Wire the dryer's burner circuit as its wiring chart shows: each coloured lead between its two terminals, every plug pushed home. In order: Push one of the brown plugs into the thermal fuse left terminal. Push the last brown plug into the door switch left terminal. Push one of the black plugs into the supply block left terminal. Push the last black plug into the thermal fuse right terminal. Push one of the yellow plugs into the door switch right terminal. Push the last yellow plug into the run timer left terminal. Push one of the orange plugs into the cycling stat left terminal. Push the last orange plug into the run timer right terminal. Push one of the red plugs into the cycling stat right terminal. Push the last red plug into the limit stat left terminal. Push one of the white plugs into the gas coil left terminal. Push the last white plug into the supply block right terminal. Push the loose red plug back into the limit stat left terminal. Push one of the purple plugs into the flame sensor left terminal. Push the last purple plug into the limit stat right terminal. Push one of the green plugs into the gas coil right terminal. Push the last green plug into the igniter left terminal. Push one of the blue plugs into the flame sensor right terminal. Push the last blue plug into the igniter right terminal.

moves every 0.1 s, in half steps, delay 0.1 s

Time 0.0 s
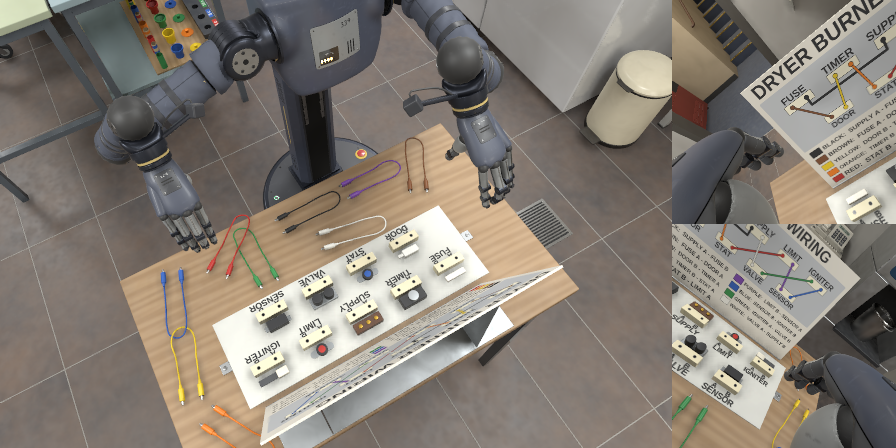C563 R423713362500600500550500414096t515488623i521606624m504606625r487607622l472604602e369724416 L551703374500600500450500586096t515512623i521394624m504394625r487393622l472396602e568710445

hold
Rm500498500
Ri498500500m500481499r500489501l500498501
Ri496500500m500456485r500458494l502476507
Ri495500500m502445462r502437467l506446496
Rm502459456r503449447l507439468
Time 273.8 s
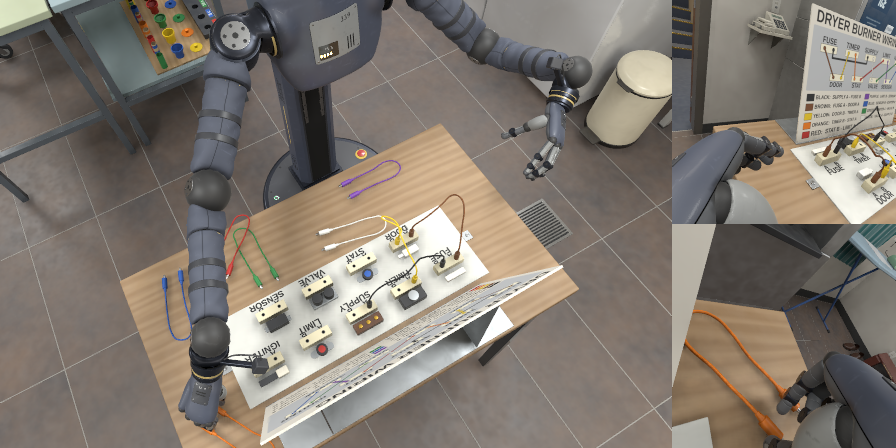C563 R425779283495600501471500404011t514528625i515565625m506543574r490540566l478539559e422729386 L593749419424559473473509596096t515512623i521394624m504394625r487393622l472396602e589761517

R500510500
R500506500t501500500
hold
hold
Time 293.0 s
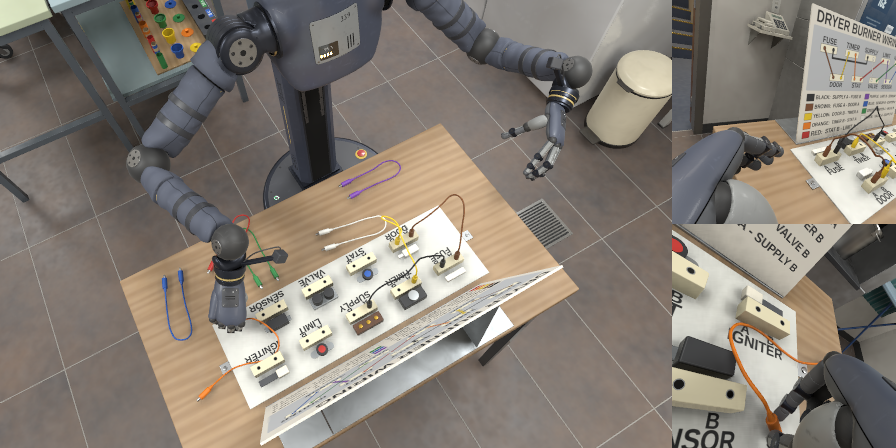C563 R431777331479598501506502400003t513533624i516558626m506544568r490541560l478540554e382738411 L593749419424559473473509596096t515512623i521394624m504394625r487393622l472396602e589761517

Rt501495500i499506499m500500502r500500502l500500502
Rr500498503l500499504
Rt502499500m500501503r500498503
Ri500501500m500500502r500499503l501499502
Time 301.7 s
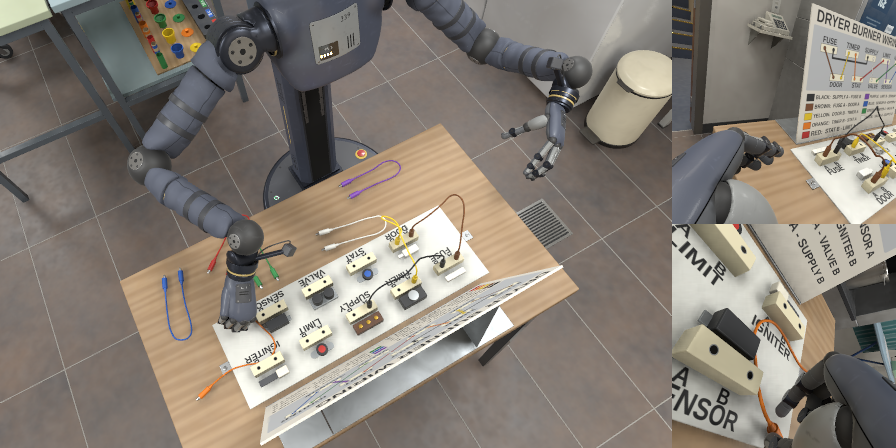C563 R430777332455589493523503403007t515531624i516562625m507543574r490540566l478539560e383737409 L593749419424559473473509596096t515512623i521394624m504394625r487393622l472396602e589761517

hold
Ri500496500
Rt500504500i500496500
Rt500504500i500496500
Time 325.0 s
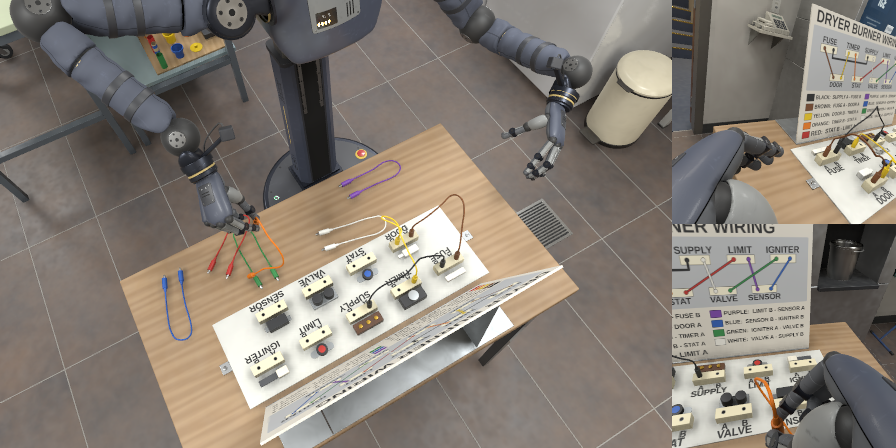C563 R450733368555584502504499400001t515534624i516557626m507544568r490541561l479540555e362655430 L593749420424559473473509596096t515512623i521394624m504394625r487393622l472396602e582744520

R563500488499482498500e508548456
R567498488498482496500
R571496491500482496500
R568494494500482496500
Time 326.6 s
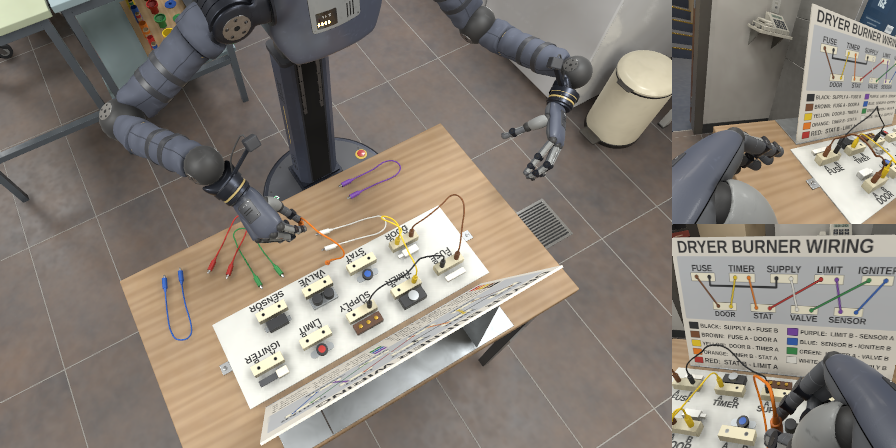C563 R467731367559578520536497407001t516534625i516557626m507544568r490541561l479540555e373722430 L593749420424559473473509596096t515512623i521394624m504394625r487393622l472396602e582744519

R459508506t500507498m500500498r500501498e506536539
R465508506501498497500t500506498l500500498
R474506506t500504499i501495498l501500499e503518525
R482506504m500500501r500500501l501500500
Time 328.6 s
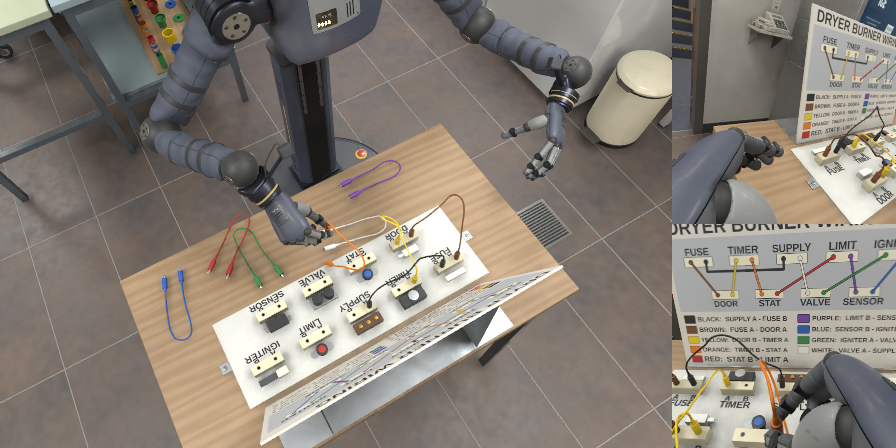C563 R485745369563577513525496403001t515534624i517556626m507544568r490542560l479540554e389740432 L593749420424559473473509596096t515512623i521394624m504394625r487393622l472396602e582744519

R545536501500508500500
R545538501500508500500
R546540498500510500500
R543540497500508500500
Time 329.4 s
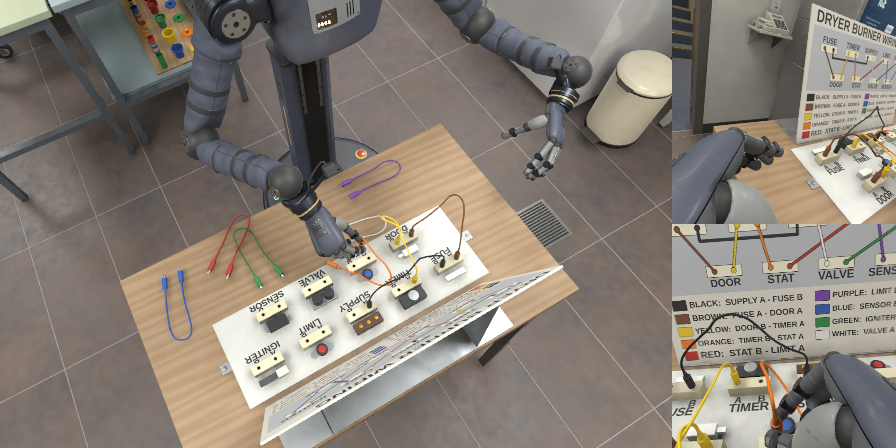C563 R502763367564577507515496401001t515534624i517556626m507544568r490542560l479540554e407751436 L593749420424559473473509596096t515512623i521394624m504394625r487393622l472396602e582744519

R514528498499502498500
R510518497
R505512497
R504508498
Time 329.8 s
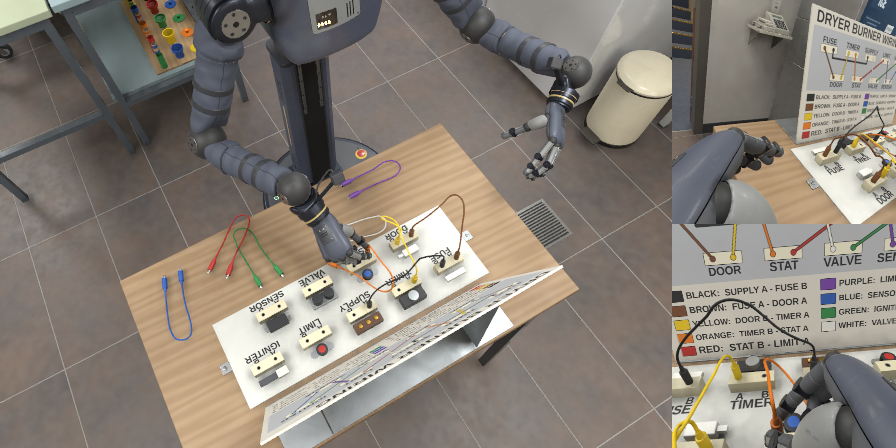C563 R504767367565576506515496401001t515534624i517556626m507544568r490542560l479540554e409753438 L593749420424559473473509596096t515512623i521394624m504394625r487393622l472396602e582744519

R502506499
R503504501
R503502501t501505499i500496499
hold
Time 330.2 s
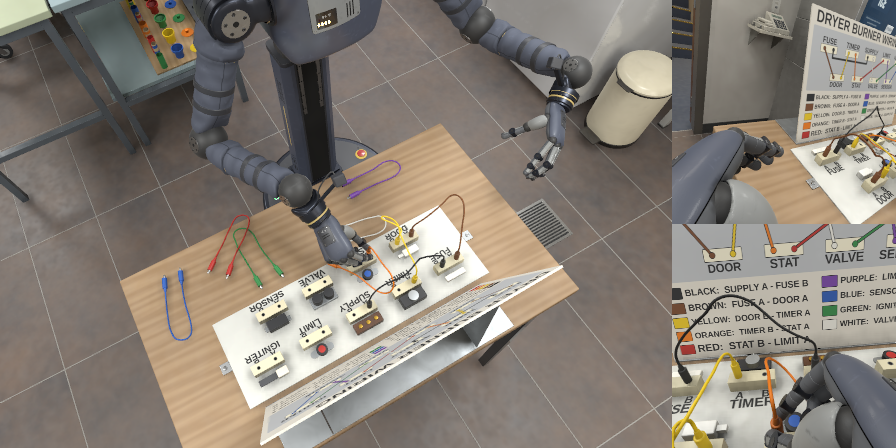C563 R505768367564576506515496401001t515534624i516557626m507544568r490542560l479540554e410753438 L593749420424559473473509596096t515512623i521394624m504394625r487393622l472396602e582744519

hold
hold
hold
R498504501
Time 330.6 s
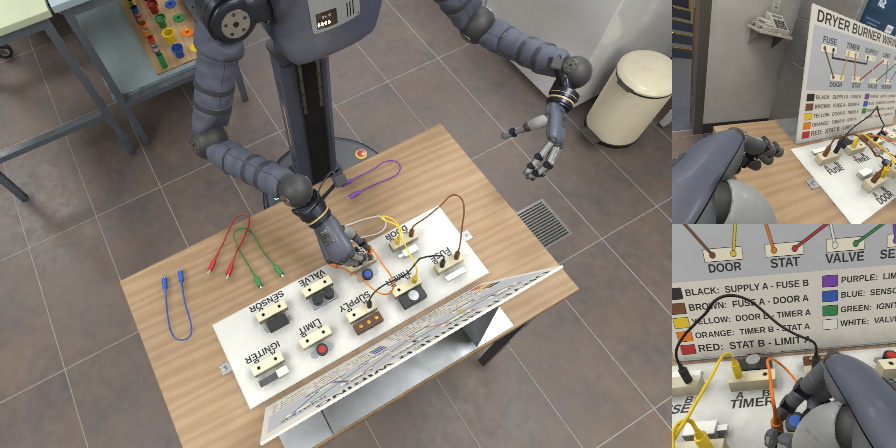C563 R505768367565576506515496401001t516534624i516557626m507544568r490542560l479540554e410753438 L593749420424559473473509596096t515512623i521394624m504394625r487393622l472396602e582744519

R499506503498500501500
R499508503
R501508502
hold
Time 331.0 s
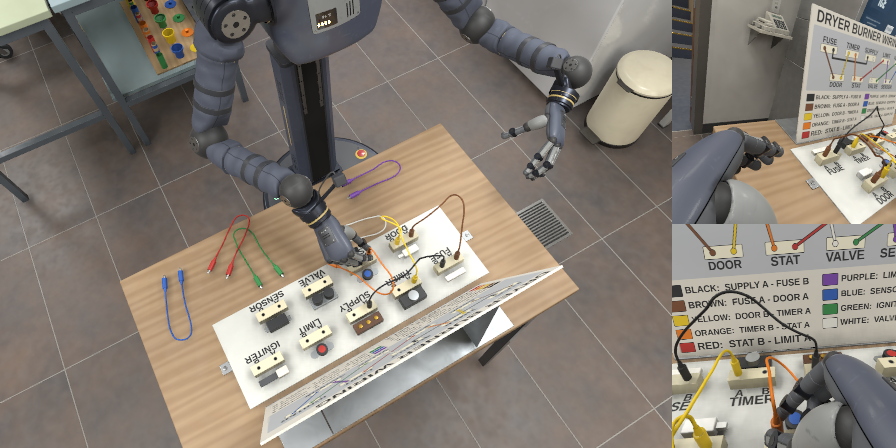C563 R505770367564576506515495401001t516534624i516557626m507544568r490542560l479540554e409753439 L593749420424559473473509596096t515512623i521394624m504394625r487393622l472396602e582744519

hold
hold
hold
hold
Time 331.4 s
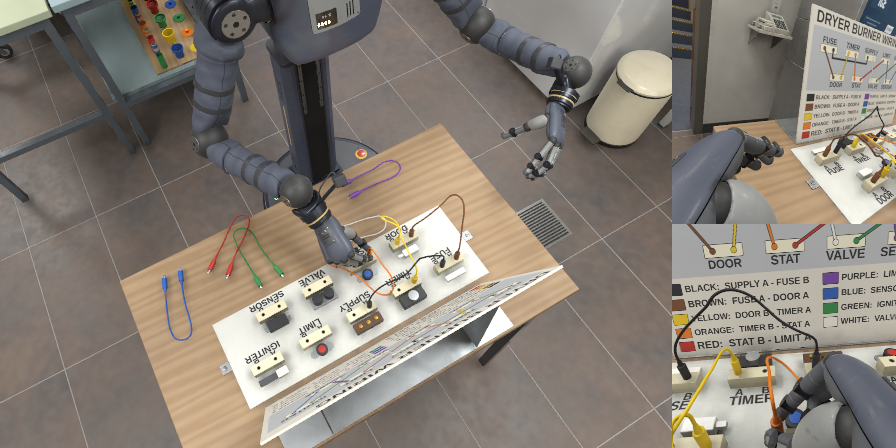C563 R505770367564576506515495401001t516534625i516557626m507544568r490542560l479540554e410753439 L593749420424559473473509596096t515512623i521394624m504394625r487393622l472396602e582744519

R500502500
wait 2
R500504500t499506498i501493498
R499506498t499507498m500500499r500500499l500500499
R498508501t499508497i501492497m500500498r500500498
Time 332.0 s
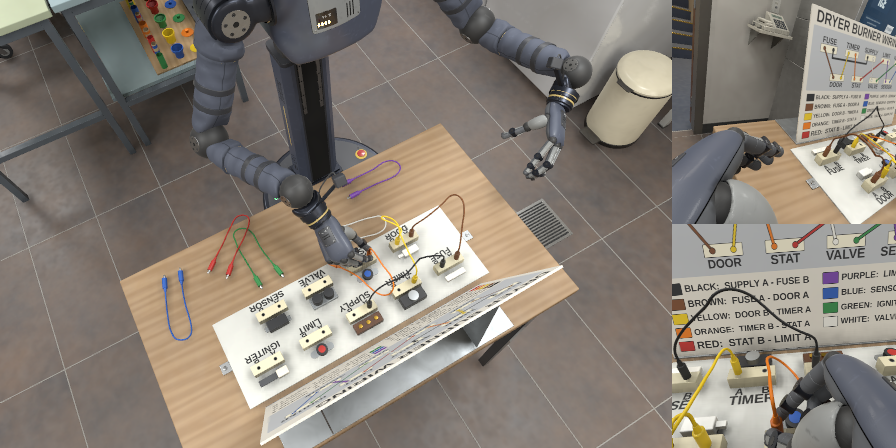C563 R505770367564576506515495401001t516535624i516557626m507544568r490542560l479540554e410753439 L593749420424559473473509596096t515512623i521394624m504394625r487393622l472396602e582744519

R498510501t500509497i502490497m500500497r500501497l500501498
R497510499t500510497i502489496m500500497
R499510498t500512496i502488495r500501498l500501498
R499510498t500513496i502486495m500501498
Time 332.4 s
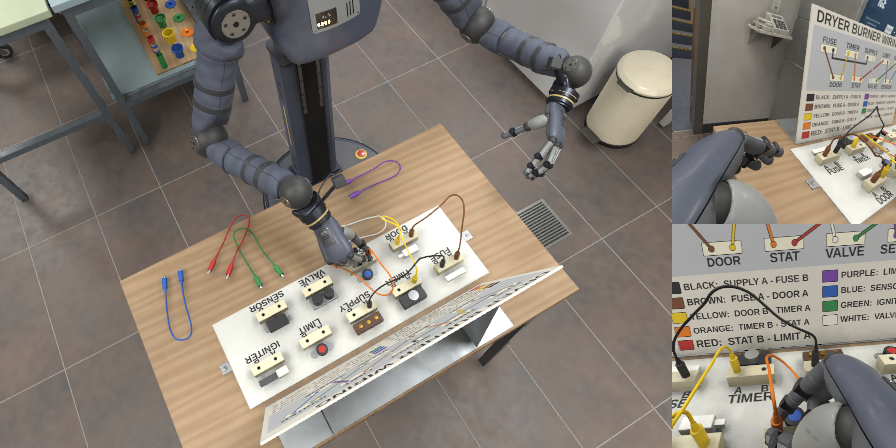C563 R505771367565576506515495401000t516535624i516556626m507544564r490543557l478541552e409753439 L593749420424559473473509596096t515512623i521394624m504394625r487393622l472396602e582744519

R500512500t499515495i502485495
Rr500500499
hold
Ri503485494
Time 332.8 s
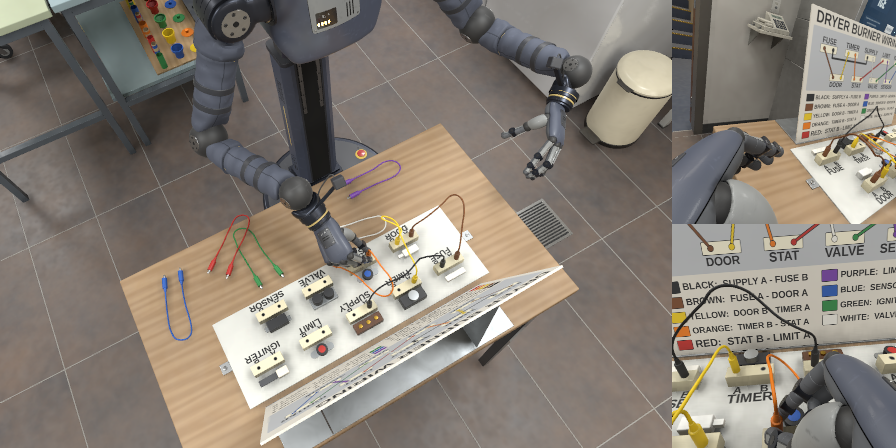C563 R505771367565576505515495401000t517535624i516556626m507545563r490543556l478542551e409753439 L593749420424559473473509596096t515512623i521394624m504394625r487393622l472396602e582744519

hold
hold
R499510503
R502512504
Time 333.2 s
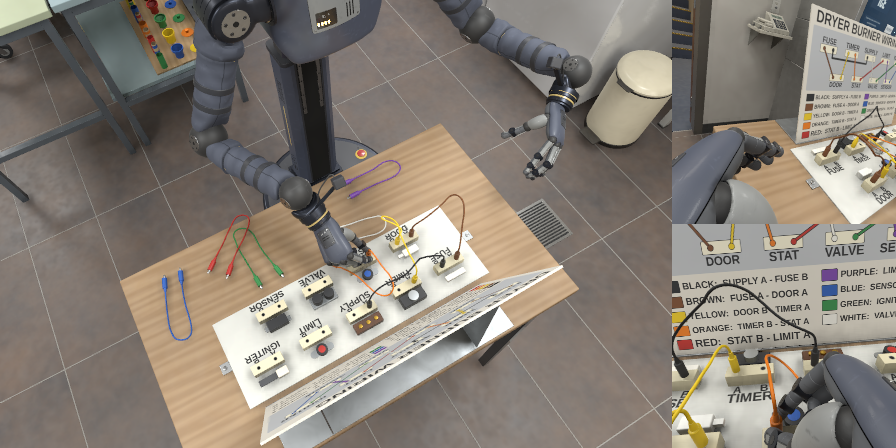C563 R505771367565576505515495401000t517535624i517556626m507545563r490543556l478542551e409753439 L593749420424559473473509596096t515512623i521394624m504394625r487393622l472396602e582744519

R501514502
R501516502
hold
hold
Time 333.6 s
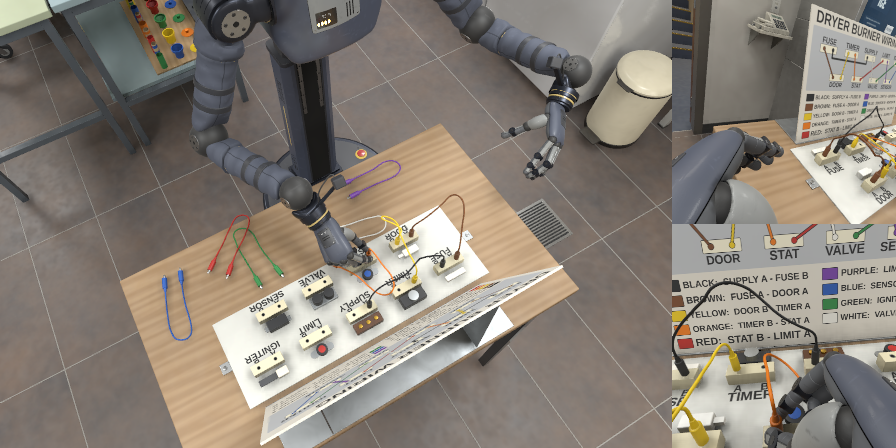C563 R505772367565576505515495401000t516535624i517556626m507545563r490543556l478542551e409754440 L593749420424559473473509596096t515512623i521394624m504394625r487393622l472396602e582744519

R500510500
hold
hold
R500506500
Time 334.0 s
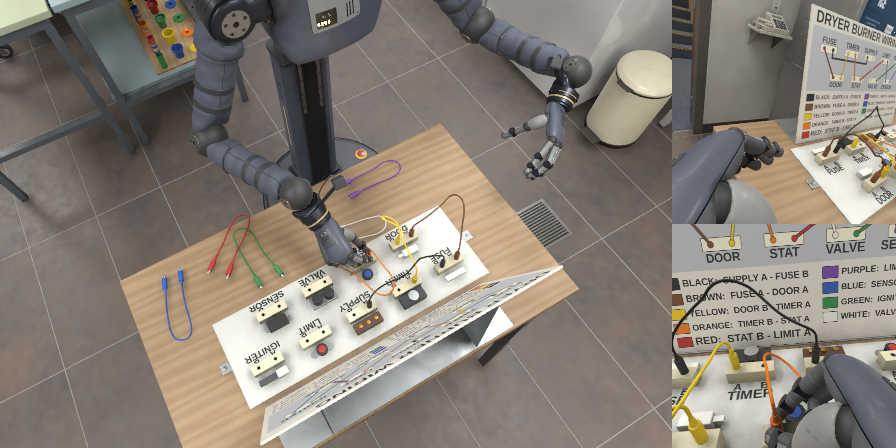C563 R505772367565576505515495401000t516535624i517556626m507545563r490543556l478542551e409754440 L593749420424559473473509596096t515512623i521394624m504394625r487393622l472396602e582744519

R500502500
R500500500
R500498500
R500496500
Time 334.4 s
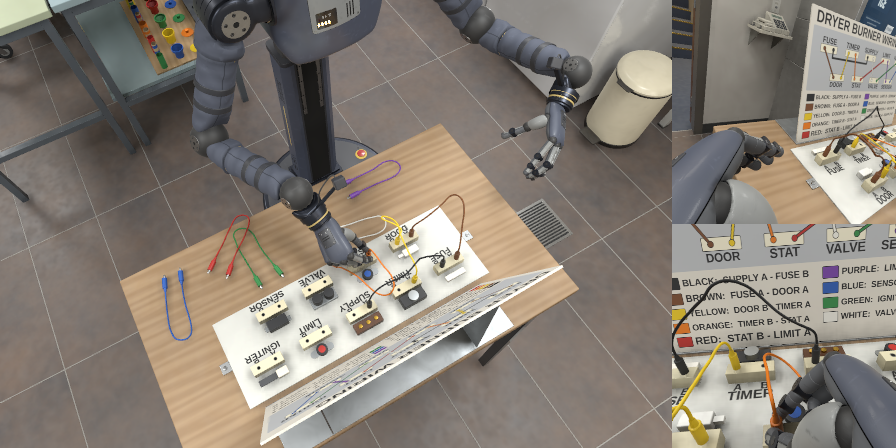C563 R505772367564576506515495401000t516535624i517556626m507545563r490543556l478542551e409754440 L593749420424559473473509596096t515512623i521394624m504394625r487393622l472396602e582744519

R500494500
Rt500510497i501489496
Rt500508498i500491497
Rt501510497i501489496
Rt501512496i502488495
Rt501510497i502490497
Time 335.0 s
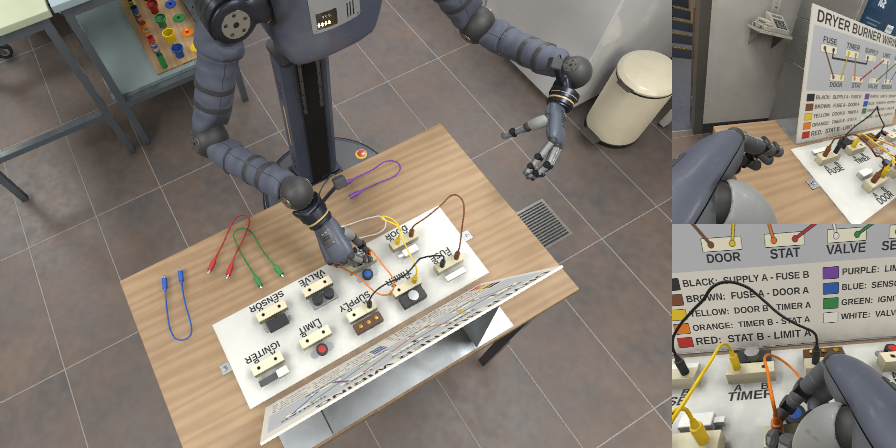C563 R505772367564577506515495401001t515535624i516557626m507545563r490543556l478542551e410754439 L593749419424559473473509596096t515512623i521394624m504394625r487393622l472396602e582744519

Rt500503499i500497499
Rt500499500i499501500
Rt500497500i499502500
Rt500497500i499503500
Rt500496500i499504500
Rt500496500i499507499m500498503r500499502l501498502
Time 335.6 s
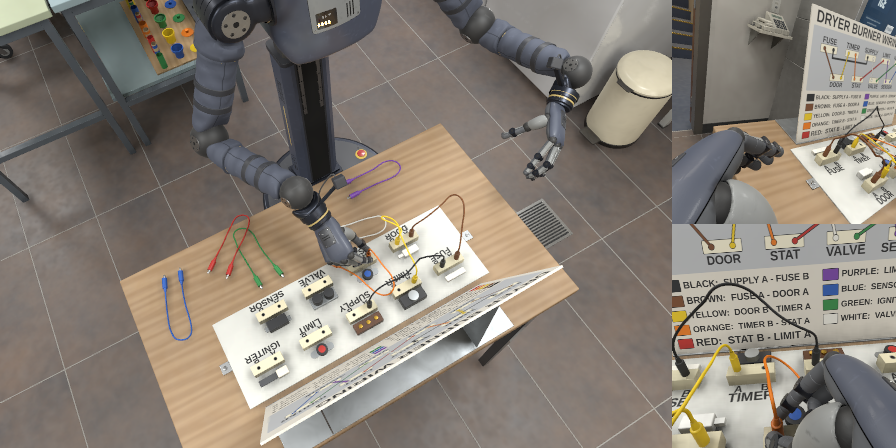C563 R505771367564576506515495401006t514532624i516559626m507545563r490543556l478542551e409754439 L593749420424559473473509596096t515512623i521394624m504394625r487393622l472396602e582744519

Rt501498500i500505499m500499503r500498506l501498503
Rm500499507r500499504l501498506
Ri500501500m500500504r500499503l500499505
Rr500500502
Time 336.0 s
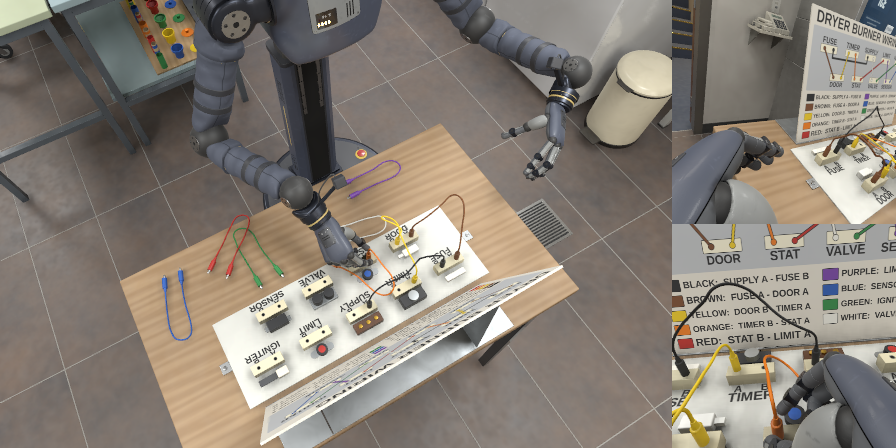C563 R505771367564576506515495401010t515529624i515565625m507544569r490541561l479539557e409754439 L593749420424559473473509596096t515512623i521394624m504394625r487393622l472396602e582744519

Rm500500502l500500502
Rr500500502l500500502
Rm499500502r500500502
Rm499500502r500500502
R500498500m500500504r500499502
R497494499t500504499i500496499m500500502
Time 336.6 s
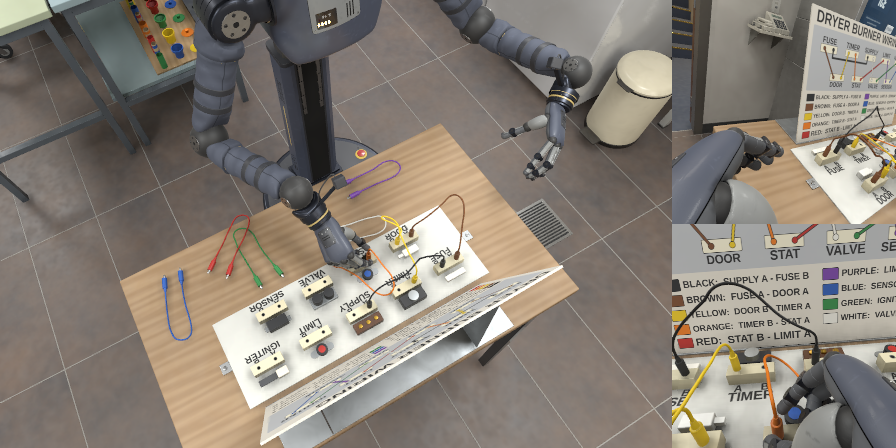C563 R505771367564576506515495401010t515529624i515565625m506543572r490541565l478539559e409754439 L593749420424559473473509596096t515512623i521394624m504394625r487393622l472396602e582744519

R492488497t500501500i500499500m500500502
R486482498t500504499i500496499m500501500
R482478500t501509498i501492498m500500497r500501498l501500498
R483476501502502504500t500498501i500501501m500500501r500500501l501500500
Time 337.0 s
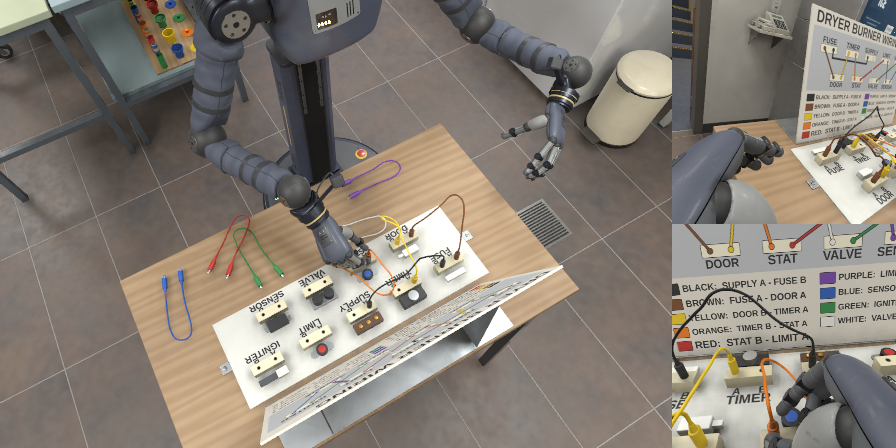C563 R503769367564576506515495401006t515532624i515562625m506544574r490540566l478539559e407753439 L593749420424559473473509596096t515512623i521394624m504394625r487393622l472396602e582744519

R485478501500504509500m500500501r500500501
R487484500500504518500i499505501l500500501
R485492501501506526500
R486492502501508530500
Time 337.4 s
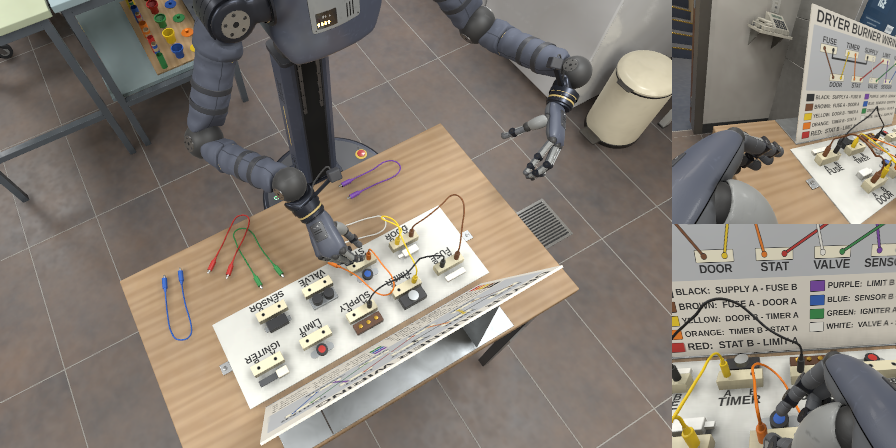C563 R499765367557582504512497401009t515530625i515564625m506544574r490540566l479539559e408752436 L593749420424559473473509596096t515512623i521394624m504394625r487393622l472396602e582744519

R484492503502510532500
R484492503502510532500
R483494501502508532500
R485494501502508532500
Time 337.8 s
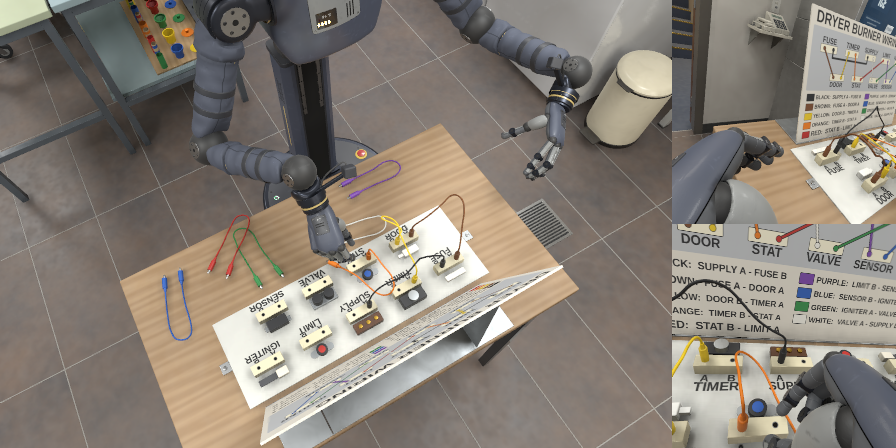C563 R495764367537593502505500400009t515529625i515564625m506544574r490540566l479539559e413751430 L593749420424559473473509596096t515512623i521394624m504394625r487393622l472396602e582744519

R485494501502508532500
R487496500501508530500
R488500499501508530500
R492504497500510533500
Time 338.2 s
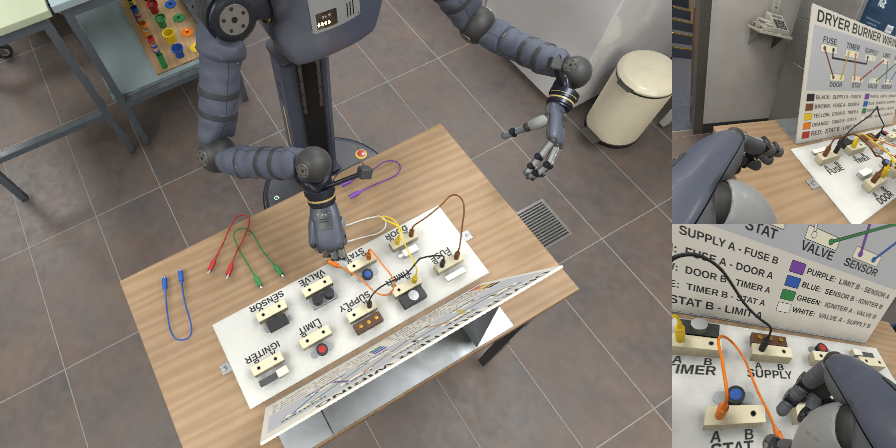C563 R491763367515599501499502400009t515529625i515564625m506544574r490540566l479539559e419749423 L593749420424559473473509596096t515512623i521394624m504394625r487393622l472396602e582744519

R496508495500510533500
R497510495502508532500
R497510495502508532500
R496510495501508530500
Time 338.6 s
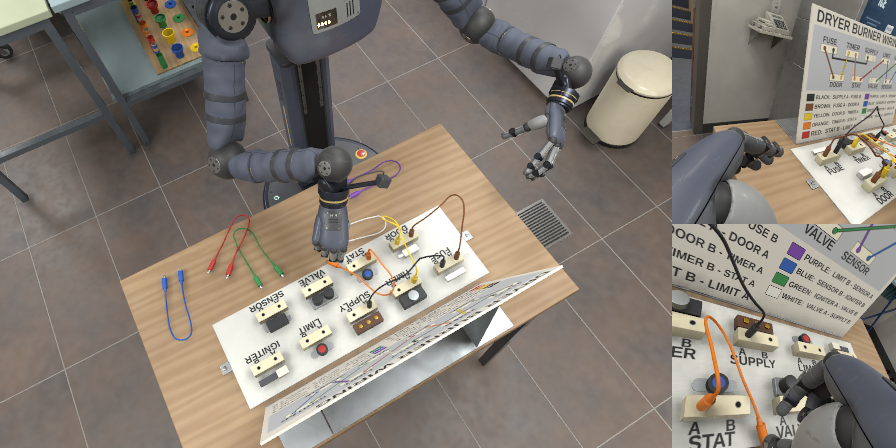C563 R488765366488599502491501400009t515529625i515564625m506544574r490540566l479539559e427747418 L593749420424559473473509596096t515512623i521394624m504394625r487393622l472396602e582744519

R496512495501508530500
R497512493501510530500e545498496
R499512494501510530500e575524542
R498514496501508530500e578528551
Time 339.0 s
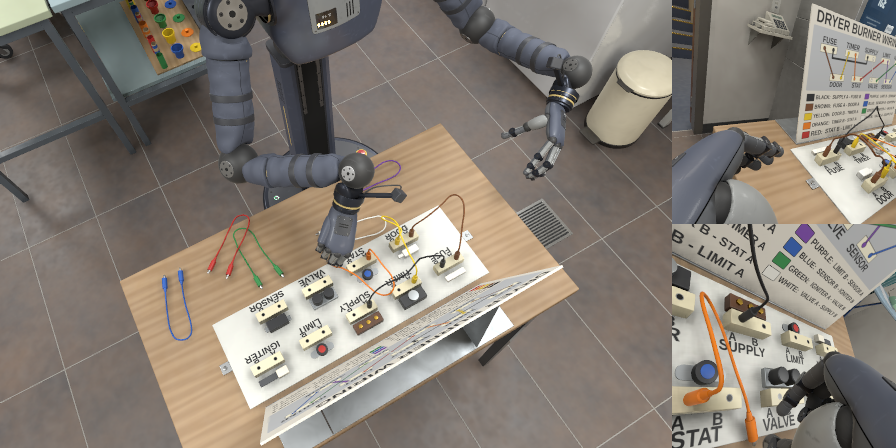C563 R487767365469595504485500401009t515529625i515564625m506544574r490540566l479539559e438748419 L593749419424559473473509596096t515512623i521394624m504394625r487393622l472396602e582744519

R496518500500508529500e560518538
R496520497499506521500
R501526497500502513500
R503524496500500509500
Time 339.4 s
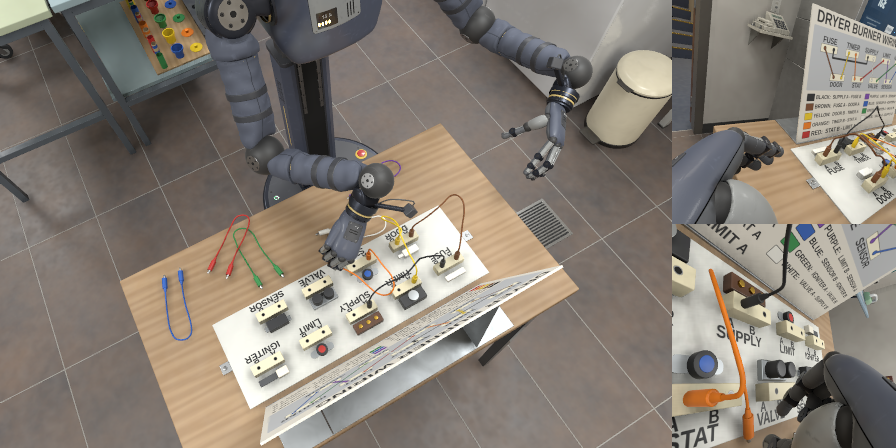C563 R486772365452588507480497402009t515529625i515564625m506544574r490540566l479539559e446750424 L593749420424559473473509596096t515512623i521394624m504394625r487393622l472396602e582744519

R501518497500502504500
R501512497499502503500
R501510497
R499506498501500502500
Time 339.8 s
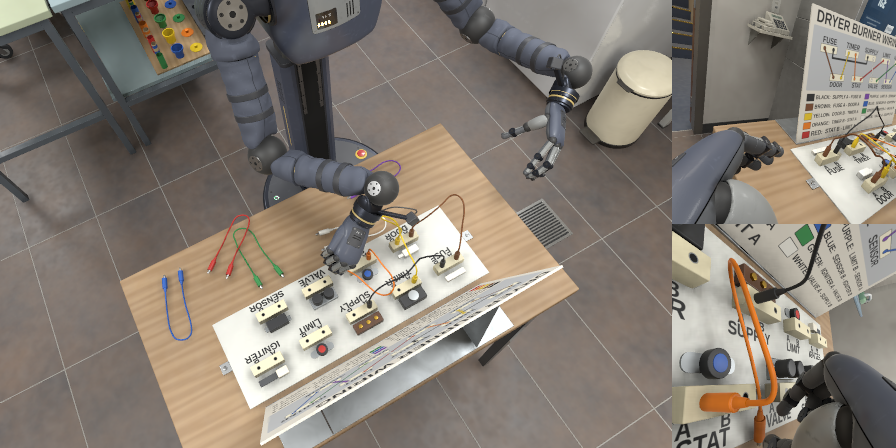C563 R486775364450586507479496402009t515529625i515564625m506544574r490540566l479539559e447750424 L594749420424559473473509596096t515512623i521394624m504394625r487393622l472396602e582744519

hold
hold
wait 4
R500498500
hold
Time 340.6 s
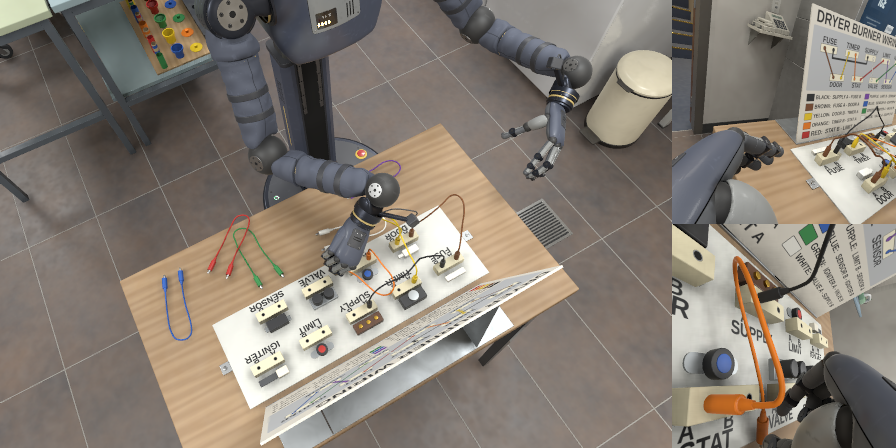C563 R486775364449586508479497402009t515529625i515564625m506544574r490540566l479539559e447750424 L593749420424559473473509596096t515512623i521394624m504394625r487393622l472396602e582744519

hold
hold
R500506500
R500512500
R499516503
